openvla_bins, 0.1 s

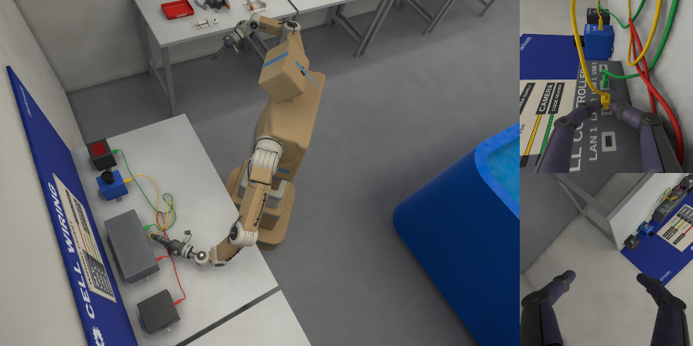R -253 -635 1766, -74 67 4, 21 29 -93, 92, tips 0 -55 146, 0 54 147. L -463 281 1408, -92 -35 15, -3 46 89, 6, tips 0 11 145, 0 -12 146. Base. Camera 2276, 14 -47 -87

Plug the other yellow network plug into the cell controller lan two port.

128 128 128 128 128 128 186 128 128 128 128 128 128 127 129 127 128 128 129 0 128 128 128 128 128 128 128 128 128
